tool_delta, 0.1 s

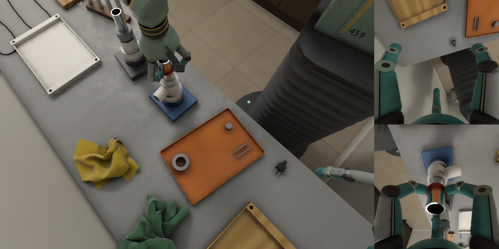R -72 464 339, 3 100 6, -100 3 -5, 35, tips 0 -27 133, 22 13 132, -22 12 133. L 313 391 -5, 0 100 0, -81 0 59, 142, tips 0 82 147, 71 -41 147, -71 -41 147. Base. Camera 1511, -3 94 34, 100 3 0

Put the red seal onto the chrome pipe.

R500500508500500500485t500502499i497498498m503498498 L500500500 B500500500
